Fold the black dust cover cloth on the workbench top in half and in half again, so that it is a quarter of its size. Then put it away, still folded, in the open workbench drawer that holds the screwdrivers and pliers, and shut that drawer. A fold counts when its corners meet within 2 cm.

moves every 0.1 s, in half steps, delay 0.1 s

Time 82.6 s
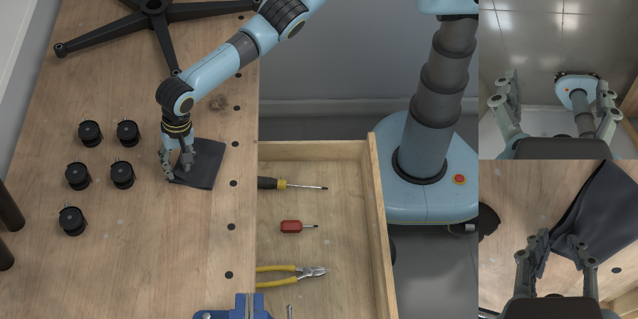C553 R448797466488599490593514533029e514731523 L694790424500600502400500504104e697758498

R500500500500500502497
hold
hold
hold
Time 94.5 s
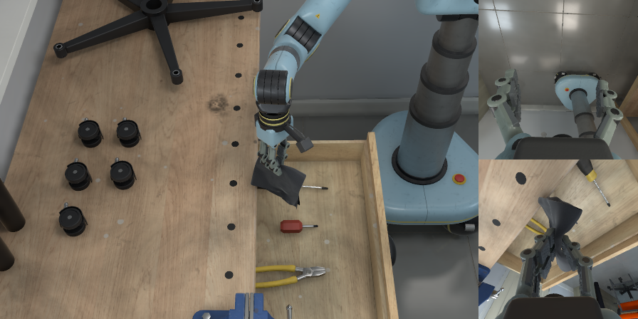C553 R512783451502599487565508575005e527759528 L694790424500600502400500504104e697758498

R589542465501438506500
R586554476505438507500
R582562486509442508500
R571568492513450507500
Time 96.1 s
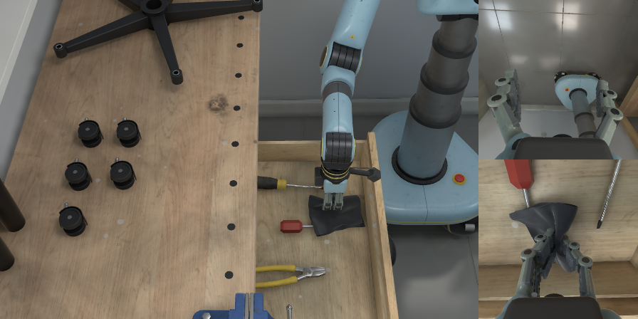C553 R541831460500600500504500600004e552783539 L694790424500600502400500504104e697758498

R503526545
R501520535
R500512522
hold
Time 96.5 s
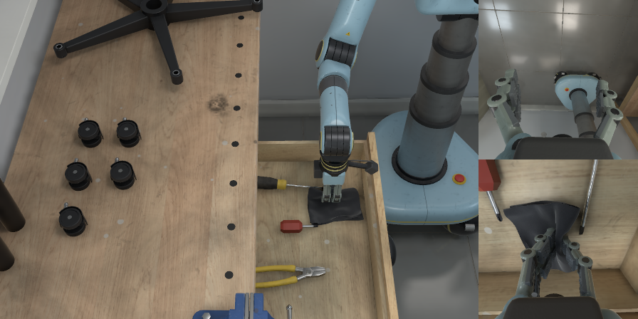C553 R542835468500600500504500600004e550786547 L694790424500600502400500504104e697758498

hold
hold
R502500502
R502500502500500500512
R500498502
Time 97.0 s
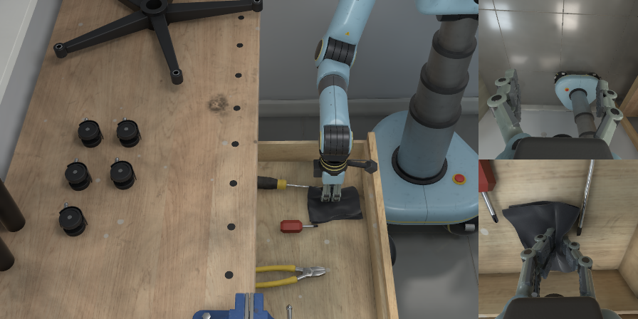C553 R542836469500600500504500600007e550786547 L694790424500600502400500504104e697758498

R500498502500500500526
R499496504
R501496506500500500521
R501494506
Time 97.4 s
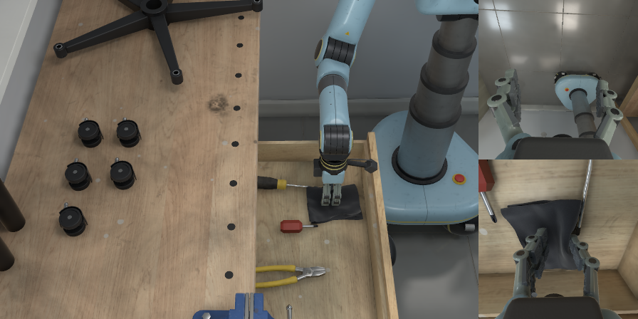C553 R542835469500600500505500600035e550786548 L694790424500600502400500504104e697758498

R501488504
R501472504
R501454504500498500500
R506434501500494500500
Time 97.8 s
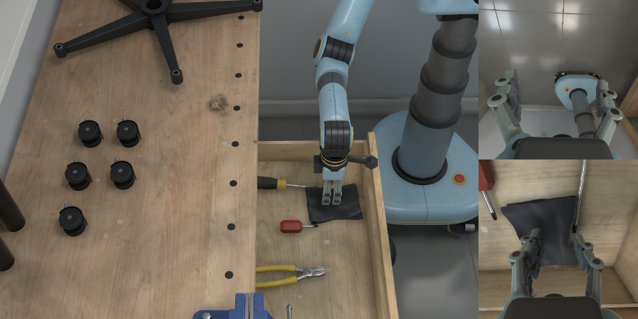C553 R542829470500600500504500600048e548785548 L694790424500600502400500504104e697758498

R513418494498490500496
R524408491489484496500
R531408488480480490500
R524426491482482490500
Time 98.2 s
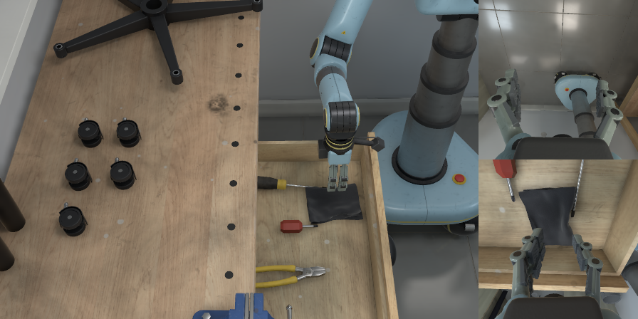C553 R546813468502600493495507600044e545783547 L694790424500600502400500504104e697758498

R516450493487488493500
R509476496
R504492499498498498500
hold
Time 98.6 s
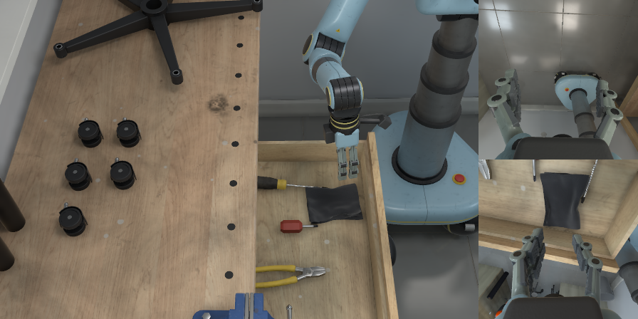C553 R549804467507599486488515598044e542782546 L694790424500600502400500504104e697758498

hold
hold
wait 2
R498500500
hold
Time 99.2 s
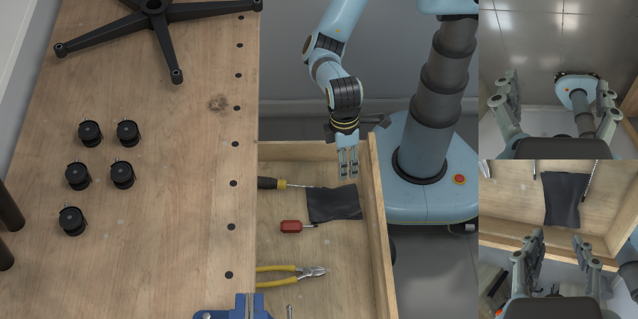C553 R549804467507599486488515598044e542782546 L694790424500600502400500504104e697758498

hold
hold
R497498473502500500482
R493500444504498503466
R491500423505496505500
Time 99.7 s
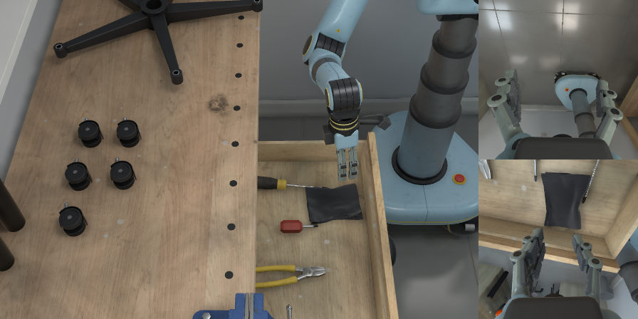C553 R548804463507599487487514598040e545781540 L694790424500600502400500504104e697758498

R490500416509496508500
R491500431511496508500
R495498454509498508500
R498498477505498505500
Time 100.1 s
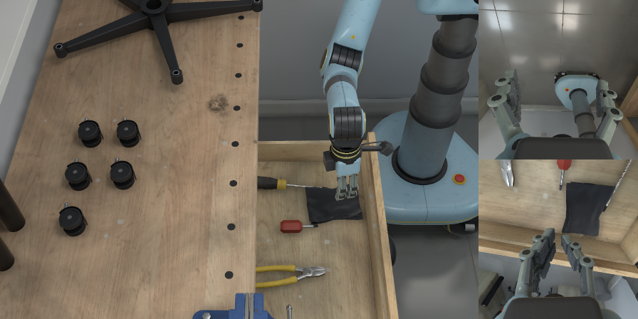C553 R546805447503600494484506599010e553774523 L694790424500600502400500504104e697758498

R499498494
hold
hold
R528498502495494505503
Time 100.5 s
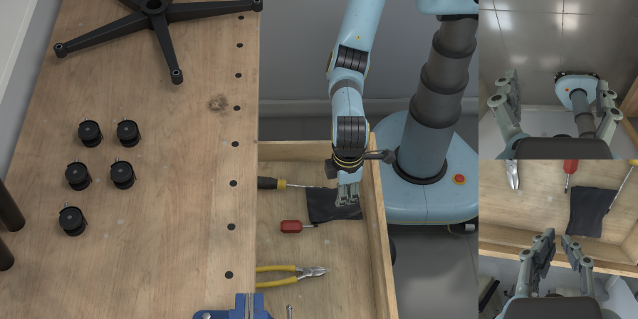C553 R546804445502600496483504599010e554773522 L694790424500600502400500504104e697758498

R561498502490484508496
R589498501489478512500
R602500502493474517489
R604504500499474516500
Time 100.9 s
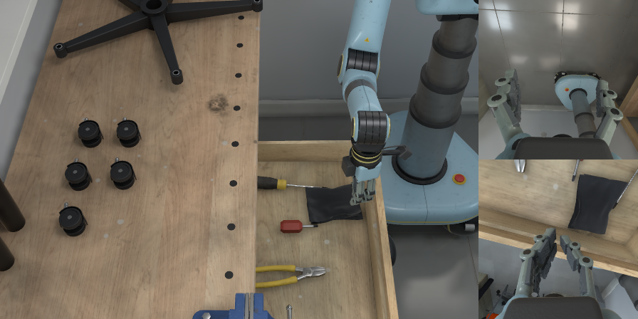C553 R560804445495599489471509595000e571779524 L694790424500600502400500504104e697758498

R596512501506476513500
R571532500511482508500
R543552500509488504500
R514564501504494503500
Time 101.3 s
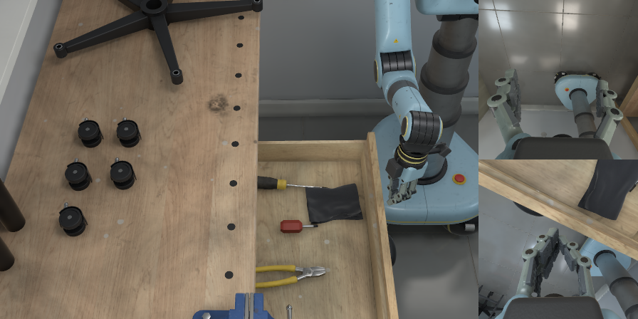C553 R579811445488599493455501589000e587779524 L694790424500600502400500504104e697758498

R492566500499498504500
R471552502496500507500
R455532503491500513500
R438518504488500518500
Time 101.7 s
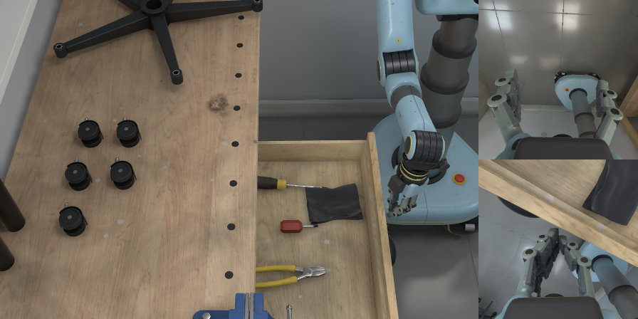C553 R576822445484598492454500589000e586782528 L694790424500600502400500504104e697758498

R417516506487500526500
R403520505484502531500 L496498499
R394520508483502535500 L494498499
R393520507482502537500
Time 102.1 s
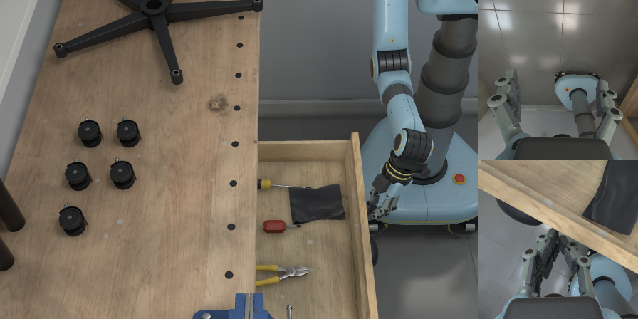C553 R560825446465592481453501588000e582787536 L694790424500600502400500504104e697758498

R394520508480502539500 L500500502
R396520508480502539500
R398518508480502539500
R398516508480502537500
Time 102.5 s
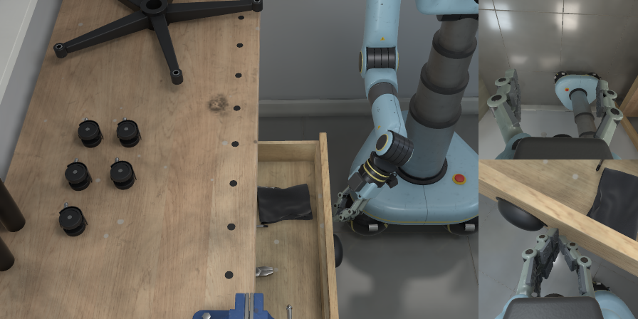C553 R539828447441575469454500589000e576791545 L694790424500600502400500504104e697758499

R400516509481500535500 L498498500
R403512507484500531500
R409510508487500526500
R411508507487502524500
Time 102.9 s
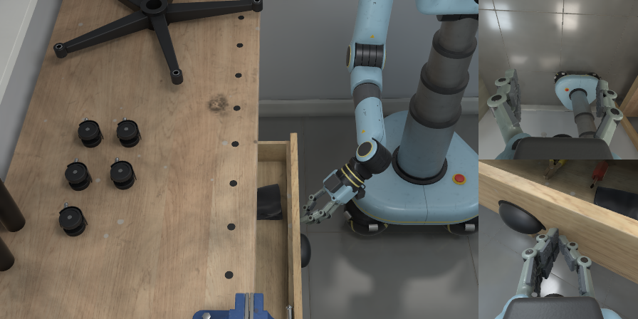C553 R518831448424551460453500588000e568792550 L694790424500600502400500504104e697758498

R411508507487502522500
R411506507488502520500
R411506507488502520500
R417506506490502518500
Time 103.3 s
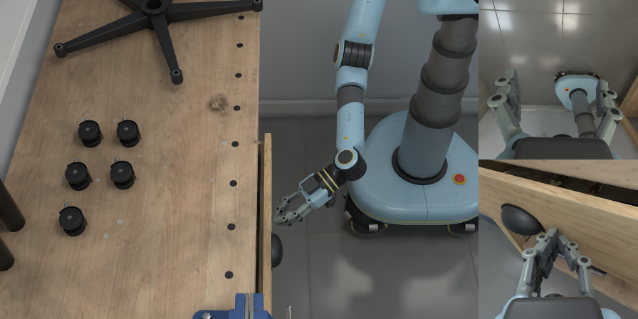C553 R503832449418536456453500588000e560790549 L694790424500600502400500504104e697758498

R427504506493502515500
R440502506
R452502505498502502500
R458502506
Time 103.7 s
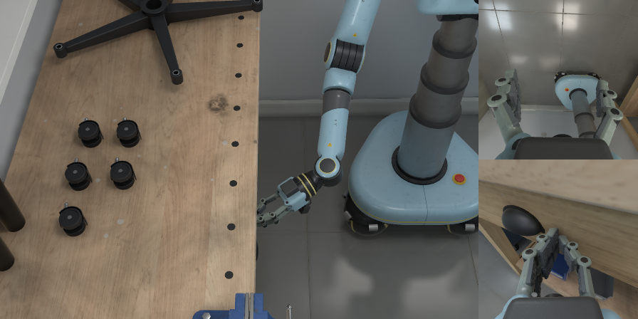C553 R490833450415527455453500588000e555787547 L694790424500600502400500504104e697758498

R462502505
R468502506500502500500
R475502505
hold
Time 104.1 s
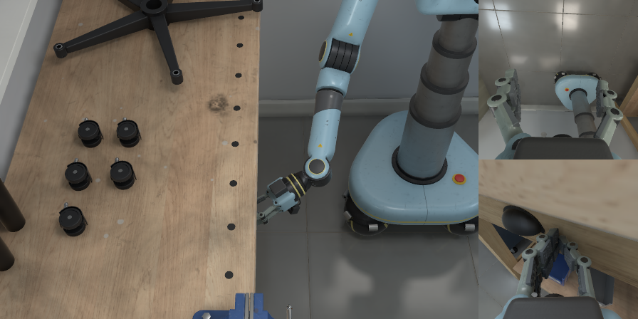C553 R484833450415526455453500588000e552786546 L694790424500600502400500504104e697758498

R487500504
hold
hold
R516500503
R548500503500502498521
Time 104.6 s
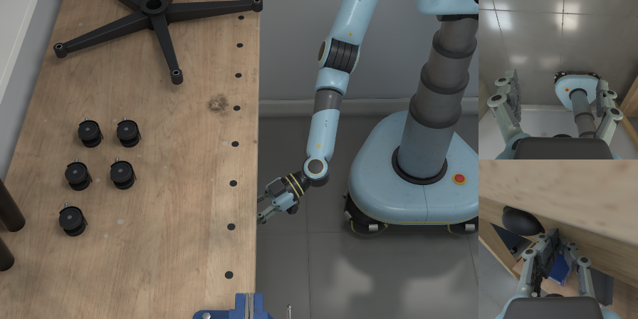C553 R485833450414526455454500589000e553787547 L694790424500600502400500504104e697758498

R581494504501500494500
R596486507504500491540
R598482511507500485534 L504500501
R589480516510500482500 L500500500
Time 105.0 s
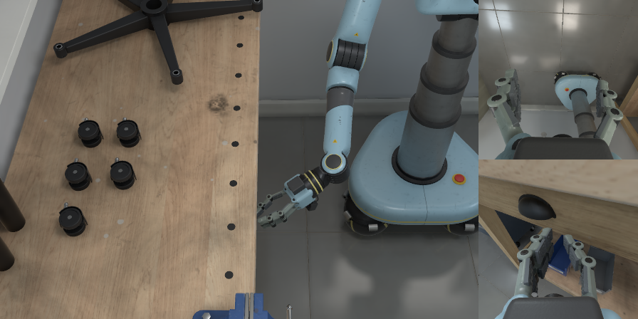C553 R502831451416532456453500589031e562791553 L694790424500600502400500504104e698758498

R564482515509502485500 L496498501
R540486512506502491500 L498498502
R519494506503500495500
R506498501500500498500
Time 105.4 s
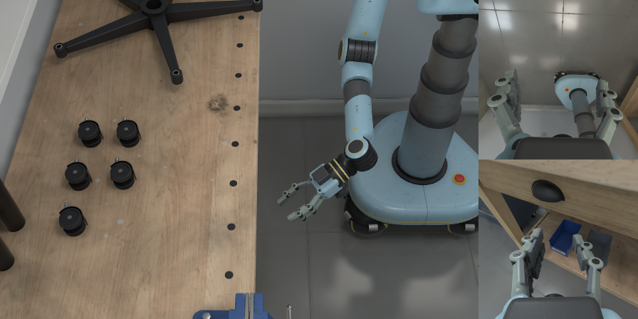C553 R515828454420543458454500589045e567793556 L694790424500600502400500504104e697758498

hold
hold
hold
hold
